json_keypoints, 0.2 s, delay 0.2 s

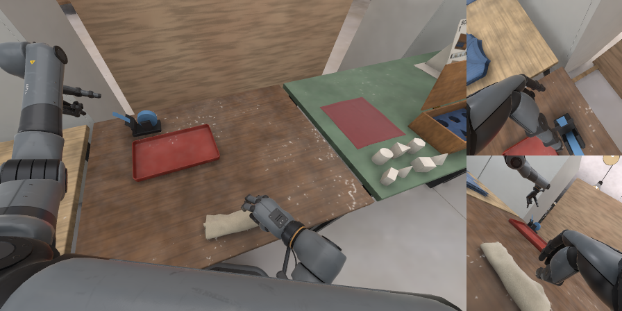R 310 -26 83, 36 38 -85, 59 62 52, 14, tips 17 31 124, 25 63 124, 6 62 125, -13 40 66. L 613 591 187, 45 -47 -76, 28 -74 62, 71, tips 17 13 122, 29 -105 124, 6 -43 76, -13 -40 67. Base. Head 6 54. Camera 123 7 633, 58 6 -81, 10 -100 0
{"right": {"points": [267.7, -71.4, 185.8, 300.3, -36.5, 74.4, 320.7, -15.3, 92.3], "thumb": [17.0, 31.5, 123.7], "index": [24.9, 62.6, 124.5], "middle": [5.6, 62.3, 124.7], "ring": [-13.1, 40.4, 66.5]}, "left": {"points": [558.7, 647.0, 278.2, 625.2, 557.6, 214.8, 600.3, 624.4, 159.0], "thumb": [16.5, 12.8, 121.9], "index": [29.0, -105.1, 123.8], "middle": [5.6, -43.5, 75.7], "ring": [-13.1, -40.3, 66.7]}, "base": [0.0, 0.0, 0.000], "head": [0.097, 0.950]}

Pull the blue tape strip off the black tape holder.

{"right": {"points": [267.6, -71.4, 185.8, 300.2, -36.6, 74.3, 320.7, -15.2, 92.4], "thumb": [16.8, 30.8, 123.8], "index": [24.6, 62.7, 124.5], "middle": [5.6, 62.5, 125.0], "ring": [-13.5, 40.5, 65.7]}, "left": {"points": [565.9, 635.6, 259.6, 629.5, 553.9, 189.6, 610.4, 605.1, 146.9], "thumb": [17.0, -2.2, 123.5], "index": [27.4, -88.8, 124.9], "middle": [5.6, -43.3, 75.9], "ring": [-13.2, -40.7, 67.2]}, "base": [0.2, 0.0, 0.000]}
